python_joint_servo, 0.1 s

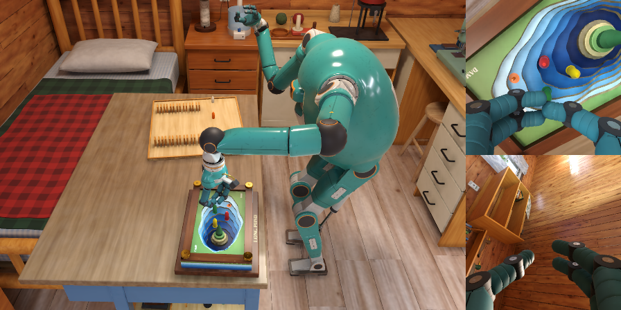R joints 44 23 67 114 -56 84 96, 381 -382 1188, 40 73 56, -88 12 47, 20, tips 0 -20 145, 12 18 147, -12 18 147. L joints 71 103 -54 91 -77 84 61, 448 525 916, -1 0 -100, 62 79 -1, 0, tips 0 7 129, 12 -5 130, -12 -5 130. Torso joints 416. Base. Camera 375 1360 1765, 2 -78 -62, -100 -3 0
right.servo_j([0.775, 0.407, 1.162, 1.995, -0.982, 1.459, 1.674])
right.gripper.move(0.020)
right.move_thumb(0.000, -0.020, 0.145)
right.move_index(0.012, 0.018, 0.147)
right.move_middle(-0.012, 0.018, 0.147)
left.servo_j([1.233, 1.801, -0.936, 1.586, -1.336, 1.457, 1.060])
left.gripper.move(0.000)
left.move_thumb(0.000, 0.007, 0.129)
left.move_index(0.012, -0.005, 0.130)
left.move_middle(-0.012, -0.005, 0.130)
torso.move(0.416)
base.move(0.000, 0.000, 0.000)

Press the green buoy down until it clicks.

right.gripper.move(0.021)
left.servo_j([1.220, 1.796, -0.941, 1.588, -1.341, 1.438, 1.062])
left.move_thumb(0.000, -0.007, 0.119)
left.move_index(0.012, 0.007, 0.123)
left.move_middle(-0.012, 0.006, 0.123)
